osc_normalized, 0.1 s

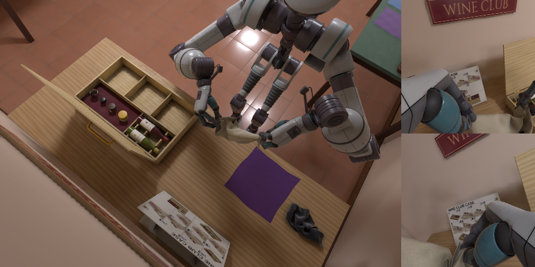R 669 -2 1189, 6 84 -54, 100 -7 1, 0, tips 21 50 153, 30 64 155, 6 62 153. L 657 185 1303, -4 -42 -91, -100 9 0, 0, tips 16 -52 151, 30 -57 153, 7 -62 154. Base. Camera 1156 166 2197, -36 -18 -91, -59 80 8

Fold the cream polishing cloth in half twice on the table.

[-0.002, -0.024, 0.060, -0.031, 0.000, 0.011, 1.00, 0.000, 0.000, 0.000, 0.000, 0.000, 0.000, 0.000, 0.000, 0.000, -0.001, 0.005, -0.030, 0.000, 0.000, 0.000, 1.00, 0.000, 0.000, 0.000, 0.000, 0.000, 0.000, 0.000, 0.000, 0.000, 0.000, 0.000, 0.000]
